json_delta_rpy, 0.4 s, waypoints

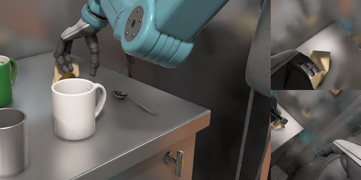R 398 -97 216, 0 0 -100, 100 0 0, 96, tips 15 -12 123, 21 106 124, 4 106 125. L 554 162 38, -5 -2 -100, -94 -33 5, 51, tips 15 -14 124, 21 -79 125, 4 -80 125. Camera -209 740 400, 65 -65 -40, -70 -71 2

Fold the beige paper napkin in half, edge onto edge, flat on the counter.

{"right": {"position": {"x": 0.1, "y": 0.2, "z": 0.0}}, "left": {"position": {"x": -26.0, "y": -8.9, "z": 21.0}, "grip": 0.52, "thumb": {"thumb_x": 0.1, "thumb_y": -0.1, "thumb_z": 0.0}, "index": {"index_x": 0.1, "index_y": -0.4, "index_z": 0.0}, "middle": {"middle_x": 0.0, "middle_y": 0.4, "middle_z": 0.0}}}
